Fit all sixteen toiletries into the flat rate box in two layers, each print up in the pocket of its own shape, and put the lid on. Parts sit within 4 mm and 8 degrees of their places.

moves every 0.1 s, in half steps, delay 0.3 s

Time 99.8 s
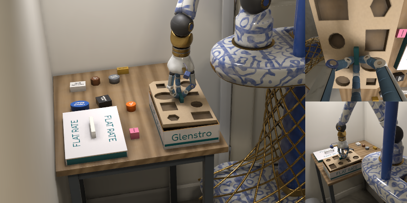C530 R514716632496600501407496535008t500488646i512507646m491506646e548585665

R498516502494500492500
R498518502496500492500
R498512500496500494500
hold
hold
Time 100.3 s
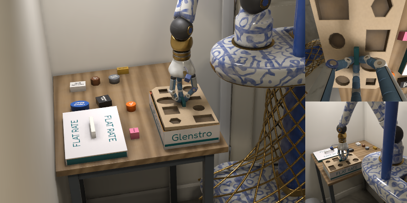C530 R515719631499600497406500535008t500488646i512507646m491506646e544587665

Ri484486489m515491491
R500500500
R500512500
R498524502
R496528502
R496526502
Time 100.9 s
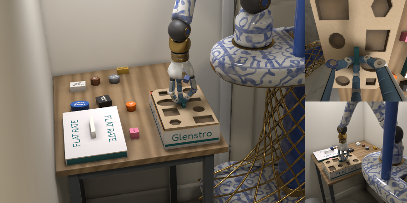C530 R515721631501600496407503535008t500488646i512507646m490506646e542588666

R498514502
R500504500
hold
hold
Rt500508496i491493495m507495496
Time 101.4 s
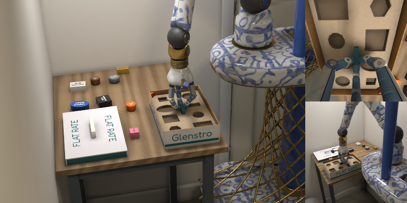C530 R515727632501600496406503535008t500488646i512506646m491506646e538592663

Rt500501500i499500500m501500500
Rt500499500i501500500m499500500
Rt500499500i501501500m499501500
Rt500498499i502500499m498501499
Rt500497500i502501500m498501500
Rt500494500i505502500m494503500
hold
Rt500497500i502501500
hold
R500486502i499500500e501494516
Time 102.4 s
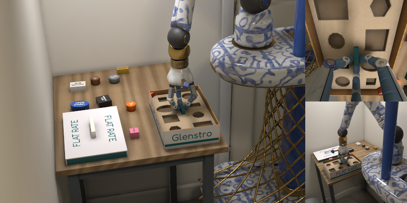C530 R515727632501600496406503535017t500483647i516509646m487508646e538592663

R500460502e514478527
R500440500e528468530
R500436498e534466528
R500452500
R500478500
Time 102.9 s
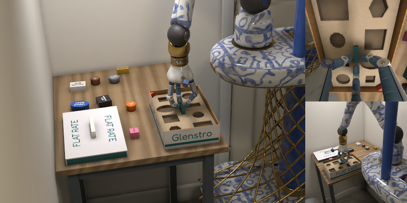C530 R514721632501600495406503535024t500480647i518510646m483510646e541588668

R500496500
hold
hold
R481502523500494500500t500494500i505503500m494503500
R461506548500490500500t500488500i510506500m489506500
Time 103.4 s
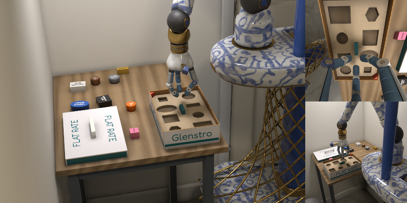C530 R515713632501600496406503535024t500480647i518510646m483510646e545585671

R440510576500482500500t500484500i514508500m486508500
R427514590502474502500t500486500i513508500m486508500
R422518599502468502500t500491500
R420520601502464502500i505503500
R420520603502460502500
